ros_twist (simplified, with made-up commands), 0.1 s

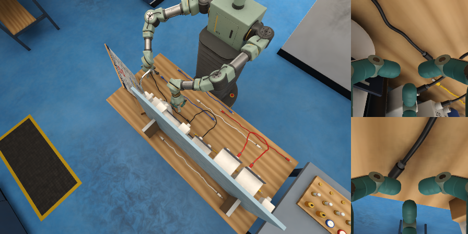R 514 -387 37, -3 -30 -96, 95 -30 7, 24, tips 0 -20 133, 18 10 133, -17 10 133. L 588 57 106, 12 28 -95, -98 17 -7, 24, tips 0 20 133, 18 -10 133, -17 -10 133. Base. Camera 909 418 1301, -20 -26 -94, -70 71 -5

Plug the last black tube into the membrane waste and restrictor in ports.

right_twist: {linear: {x: -0.024, y: -0.002, z: -0.083}, angular: {x: 0.01, y: 0.00, z: -0.06}}
right_gripper: {position: 0.024}
right_thumb: {thumb_x: 0.000, thumb_y: 0.000, thumb_z: 0.000}
right_index: {index_x: 0.000, index_y: 0.000, index_z: 0.000}
right_middle: {middle_x: 0.000, middle_y: 0.000, middle_z: 0.000}
left_twist: {linear: {x: 0.000, y: 0.000, z: 0.000}, angular: {x: 0.00, y: 0.00, z: 0.00}}
left_gripper: {position: 0.024}
left_thumb: {thumb_x: 0.000, thumb_y: 0.000, thumb_z: 0.000}
left_index: {index_x: 0.000, index_y: 0.000, index_z: 0.000}
left_middle: {middle_x: 0.000, middle_y: 0.000, middle_z: 0.000}
cmd_vel: {linear: {x: 0.000, y: 0.000}, angular: {z: 0.00}}
